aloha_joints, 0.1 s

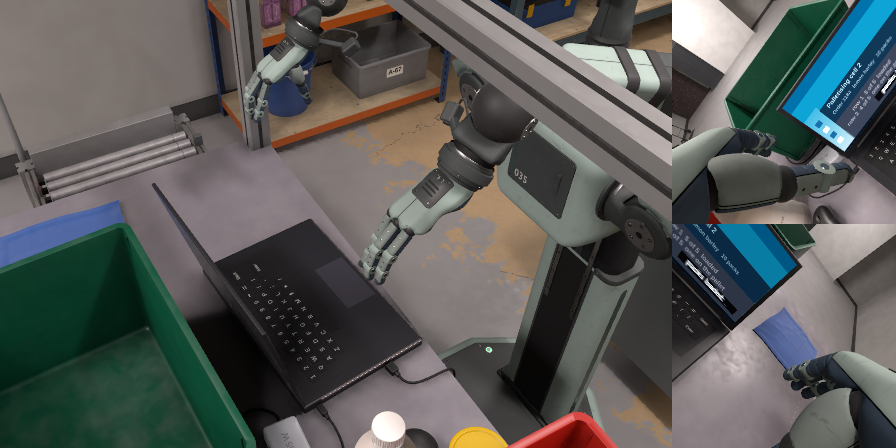R joints 169 34 34 99 56 -29 -33, 496 -263 1256, 0 0 -100, 100 0 0, 81, tips 13 -10 103, 18 89 104, 3 90 105, -11 90 102. L joints 168 9 24 79 38 -49 -21, 533 179 1330, 0 0 -100, -100 0 0, 69, tips 54 -21 100, 19 -102 98, 3 -104 103, -11 -98 100. Torso joints 759. Camera 887 635 1932, -34 -63 -70, -87 49 0
[2.934, 0.157, 0.420, 1.382, 0.665, -0.862, -0.361, 0.86, 0.054, -0.021, 0.100, 0.019, -0.102, 0.098, 0.003, -0.104, 0.103, -0.011, -0.098, 0.100, 2.953, 0.592, 0.599, 1.726, 0.985, -0.510, -0.580, 1.00, 0.013, -0.010, 0.103, 0.018, 0.089, 0.104, 0.003, 0.090, 0.105, -0.011, 0.090, 0.102, 0.759]

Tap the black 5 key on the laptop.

[2.932, 0.157, 0.420, 1.381, 0.664, -0.860, -0.361, 0.33, 0.051, -0.084, 0.064, 0.022, -0.120, 0.082, 0.003, -0.126, 0.089, -0.015, -0.119, 0.084, 2.953, 0.592, 0.599, 1.726, 0.985, -0.510, -0.580, 1.00, 0.013, -0.010, 0.103, 0.018, 0.089, 0.104, 0.003, 0.090, 0.105, -0.011, 0.090, 0.102, 0.759]
